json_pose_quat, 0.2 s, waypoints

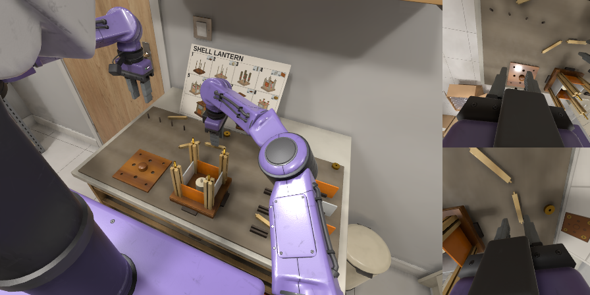R 586 97 69, 10 1 -99, 99 5 10, 32. L 520 342 217, 0 0 -100, 0 -100 0, 40. Base. Camera 39 -136 626, 65 26 -71, 40 -92 3
{"right": {"position": [0.586, 0.097, 0.069], "rotation": [0.034, 0.687, 0.725, 0.040], "gripper": 0.032}, "left": {"position": [0.520, 0.342, 0.217], "rotation": [0.000, -1.000, 0.001, 0.001], "gripper": 0.040}, "base": [0.000, 0.000, 0.000]}

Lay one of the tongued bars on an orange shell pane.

{"right": {"position": [0.593, 0.102, 0.053], "rotation": [0.041, 0.664, 0.745, 0.044]}, "left": {"position": [0.519, 0.341, 0.218], "rotation": [0.001, -1.000, 0.003, 0.000]}, "base": [0.000, 0.000, -0.001]}
